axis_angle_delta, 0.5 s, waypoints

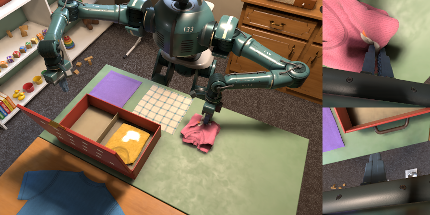R 504 -358 152, 6 1 -100, 100 -6 6, 0. L 339 247 28, 21 -1 -98, -98 2 -21, 7. Base. Camera 995 317 946, -56 -25 -79, -39 92 -1

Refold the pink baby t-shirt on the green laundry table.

right gripper: 0.0
left position: -0.2 0.0 0.0; rotation: -0.05 1.00 -0.01 1.4; gripper: 4.0
base: 0.0 0.0 0.0
